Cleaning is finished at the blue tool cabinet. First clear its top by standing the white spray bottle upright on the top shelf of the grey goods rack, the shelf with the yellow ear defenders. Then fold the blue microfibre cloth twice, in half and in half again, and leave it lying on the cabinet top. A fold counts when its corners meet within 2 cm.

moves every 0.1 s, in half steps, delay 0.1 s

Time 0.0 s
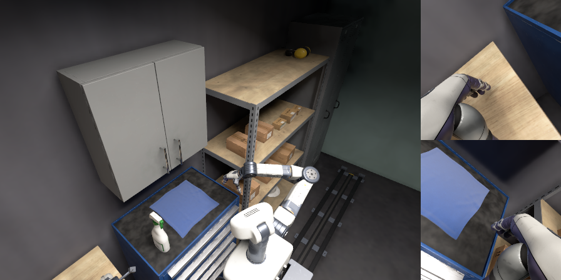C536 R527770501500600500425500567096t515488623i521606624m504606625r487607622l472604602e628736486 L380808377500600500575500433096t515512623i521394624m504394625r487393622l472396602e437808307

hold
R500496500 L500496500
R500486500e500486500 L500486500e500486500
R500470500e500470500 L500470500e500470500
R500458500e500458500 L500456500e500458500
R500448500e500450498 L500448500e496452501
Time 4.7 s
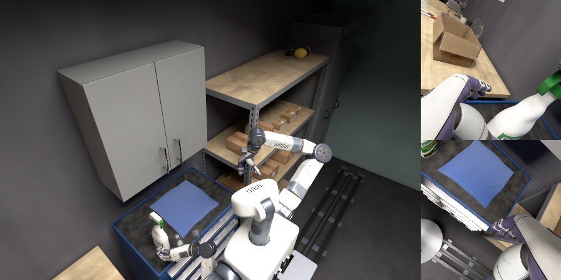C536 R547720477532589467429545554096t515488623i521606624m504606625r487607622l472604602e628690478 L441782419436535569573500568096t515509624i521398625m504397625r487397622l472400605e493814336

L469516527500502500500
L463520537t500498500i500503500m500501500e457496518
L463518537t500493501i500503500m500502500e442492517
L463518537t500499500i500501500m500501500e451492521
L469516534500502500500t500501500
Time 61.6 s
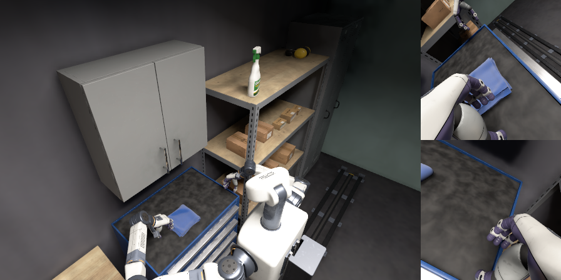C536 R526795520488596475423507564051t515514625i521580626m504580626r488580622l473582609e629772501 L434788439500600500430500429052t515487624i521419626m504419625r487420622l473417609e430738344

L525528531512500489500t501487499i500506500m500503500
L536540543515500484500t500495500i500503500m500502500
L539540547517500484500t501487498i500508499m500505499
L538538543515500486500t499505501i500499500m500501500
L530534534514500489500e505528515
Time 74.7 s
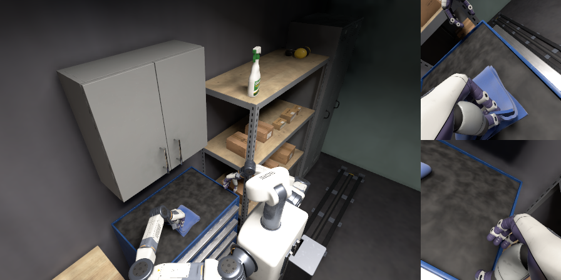C536 R526795520488596475423507564051t515514625i521580626m504580626r488580622l473582609e629772501 L451801457499600499430499429000t515462625i521449626m503450626r487453622l472451610e431743362

L500494502
hold
hold
hold
L499512496498500500500
L501524494497500503500
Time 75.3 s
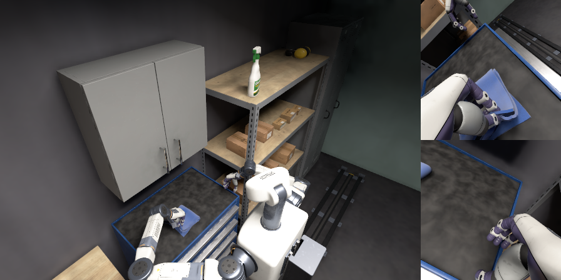C536 R526795520488596475423507564051t515514625i521580626m504580626r488580622l473582609e629772501 L451799458500600500430500429000t515461625i521449626m503450626r487453622l472451610e430742362

L500530492497500503500
L500526492497500503500
L499518494
hold
hold
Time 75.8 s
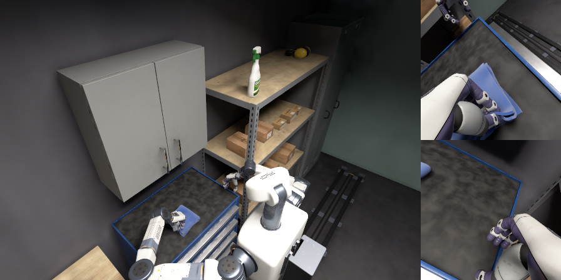C536 R526795520488596475423507564051t515514625i521580626m504580626r488580622l473582609e629772501 L451806456498600497430497429000t515462625i521449626m503450626r487453622l472451610e431744362

hold
L497500497t504466483i498519491m502507495r500498500l499498500
L495500495t502485493i499503498m501496499r500493500l497490501
L494500493t500509499i500487500m500483500r499482500l498481501
L494498493t500519500i500482500m500480500r500481500l501481500
L492496494t501521500i500482499m500483500r501487500l502488499
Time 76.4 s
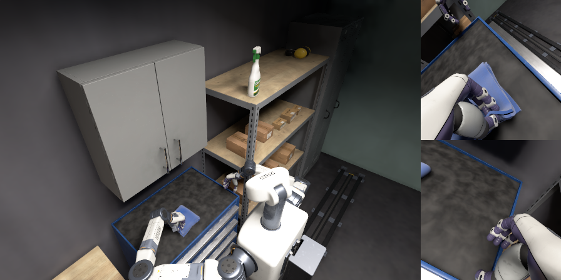C536 R526795520488596475423507564051t515514625i521580626m504580626r488580622l473582609e629772501 L450805455498600497430497429009t515464624i521441626m504438625r487440622l470437611e431744361

L492494494t500512500i500489499m500493500r501491500l501493499
L492494494t500503500i500496500l501495499
L492492494t500499500
L492486492505500497500i500501500
L489480488508500492500
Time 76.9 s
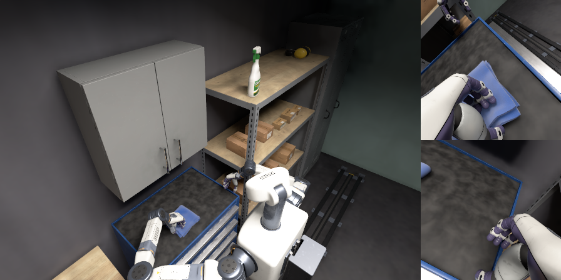C536 R526795520488596475423507564051t515514625i521580626m504580626r488580622l473582609e629772501 L448804453498600498430497429037t515479624i521427626m504427625r488428622l472425609e431744359

L483480489510500488500
L478482495511500487500
L469488501515500486500
L462488506517500484500
L465492508515500484500e502510500
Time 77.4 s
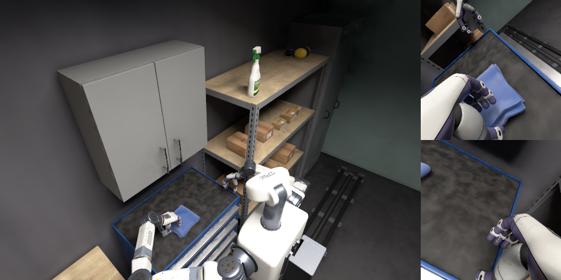C536 R526795520488596475423507564051t515514625i521580626m504580626r488580622l473582609e629772501 L443799452509599510430513430036t515479624i521428625m504427625r488428622l472425609e431746353

L473494506512500489500e502508500
L484496504
L496498501502500498500
hold
hold
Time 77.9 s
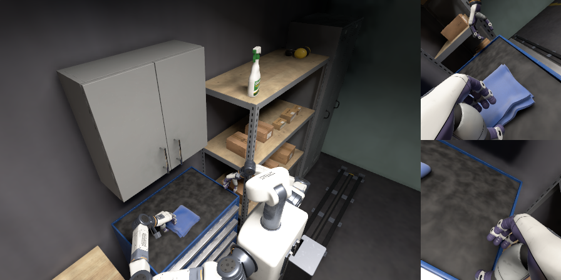C536 R526795520488596475423507564051t515514625i521580626m504580626r488580622l473582609e629772501 L438798453516597516432523431036t515479624i521428625m504427625r488428622l472425609e431748353

L498512511505500495500r500501500l500502500
L496524517510500490500t500495500i500503500m500502500
L496532517510500490500t500499500i500501500m500501500l500501500
L495528515508500492500t500494499i500503499m500502499
L498526511507500494500t500501500i500499500m500501500
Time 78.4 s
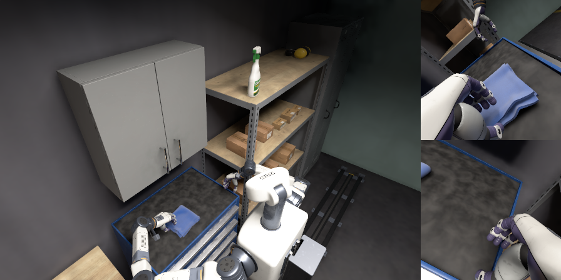C536 R526795520488596475423507564051t515514625i521580626m504580626r488580622l473582609e629772501 L438802457522595522433531433032t515476624i521430625m504429625r488429622l472427609e433753355

L499524504i500499500
L500522502
L500522502
L500514500
hold
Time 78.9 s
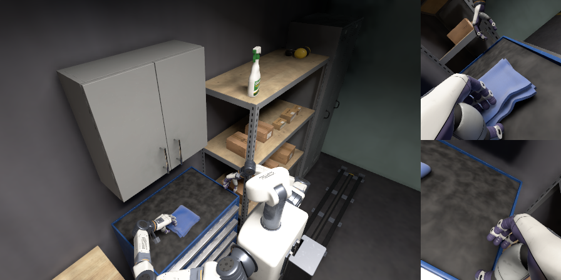C536 R526795520488596475423507564051t515514625i521580626m504580626r488580622l473582609e629772501 L438808458524594524434534433032t515477624i521429625m504430625r488429622l472427609e434757358

L500502500
L500502500
hold
L500502502503500495500t500496500i500504500m500505500r500506500l500505500
L506504507508500490500
L508506508513500487500t500496500i500504500m500505500r500506500l500505500
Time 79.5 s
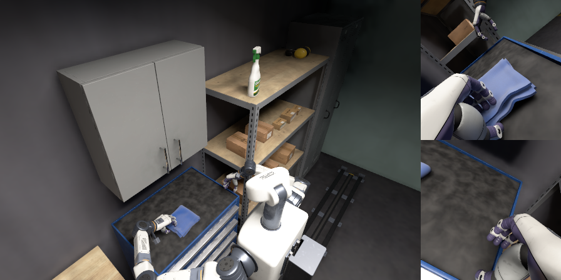C536 R526795520488596475423507564051t515514625i521580626m504580626r488580622l473582609e629772501 L438808458526593526434536434028t515475624i521431625m504432625r488432622l472429609e434758358

L505504505517500484500t500497500i500504500m500503500l500504500e510524500
L503504503515500484500t500501500i500499500m500501500r500504500l500505500
L501504504508500492500t501489497i500506499m500503499r500504500l500505500
Lt502477492i500512496m500507497
Lt502474490i499514495m500508497
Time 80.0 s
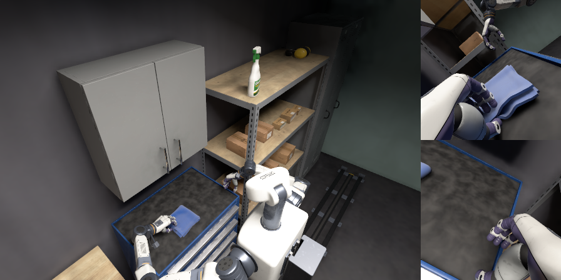C536 R526795520488596475423507564051t515514625i521580626m504580626r488580622l473582609e629772501 L439809460535587535439550438006t516460621i521440624m504439624r488439622l472437609e436763358

L500500500t501485494i499509497r500502500l500502500
Lt501494498i500505499m500502500r500503500l500502500
Lt500499500i500504500l500503500
Lt500502501i500502500m500501501r500503499
Lt499504502r500503499l501503500
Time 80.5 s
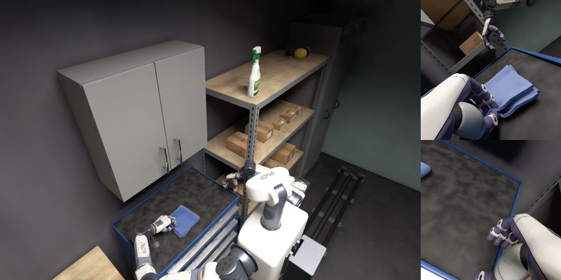C536 R526795520488596475423507564051t515514625i521580626m504580626r488580622l473582609e629772501 L439809460535587535439550438001t516457621i521441624m504442624r488442622l472441609e436763358

Lt499504502i500501500
Lt500505502i500500501m500500501r500502500
Li500499501l500501500
Lt500503501r500502500
Ll500501500
Lt500499500i500501500m500501500
Lt501488496i500506498m500504498
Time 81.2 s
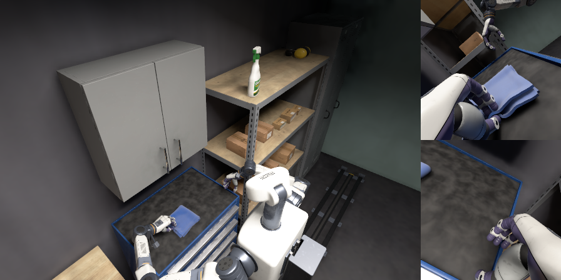C536 R526795520488596475423507564051t515514625i521580626m504580626r488580622l473582609e629772501 L439809460535587535439550438006t515463623i521441625m504443625r488445622l473444609e436763358

L500500500t502477490i500512495m500507497r500501500
Lt503472486i499516493m501508496l500501500
Lt503475487m501507497r500501500
Lm501507497r500501500
L500500500t504475487m500508497r500502500l500501500
Li500517494
L500498502l500501500
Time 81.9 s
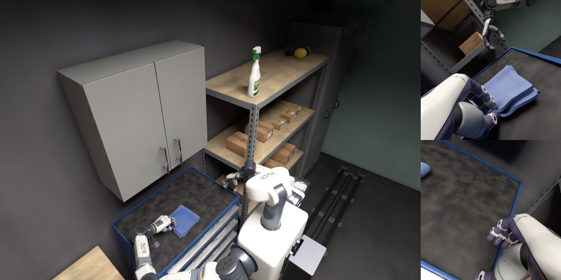C536 R526795520488596475423507564051t515514625i521580626m504580626r488580622l473582609e629772501 L439808460535587535439550438000t515456621i520443624m504446624r487447622l472445609e436763358

L503488503494500508500t504474487i500518493m501508497r500502500l500502500
L508480506485500516500m501509496
L511470512478500521500t503474486i499518492r500502500
L513466513475500524500t503473486i498519492l500501500e481442517
L511468512478500521500e484444518
